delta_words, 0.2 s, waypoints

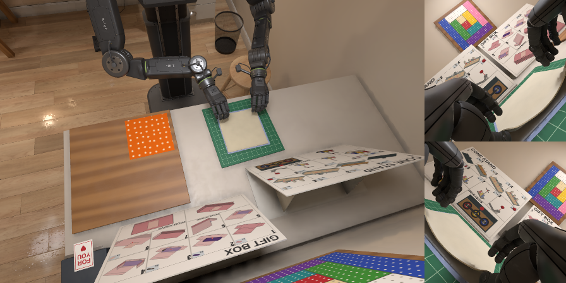R 91 743 444, 28 83 -48, 42 -56 -71, 22, tips 13 23 104, 18 58 106, 4 57 105, -10 56 102, -23 56 92. L 213 743 478, 0 83 -56, 0 56 83, 22, tips 12 -22 105, 18 -57 105, 3 -56 105, -10 -56 103, -23 -57 92. Base. Camera 1633, 6 91 40, 100 -6 0

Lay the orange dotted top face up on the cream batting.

R left 2 away 4 tipaway 0 open 1t500499500i500499500m499499500r500500500l500502500 L up 2 away 6 tipaway 0 close 1t500501500i500501500m500500500r500500500l500499500 B500500500
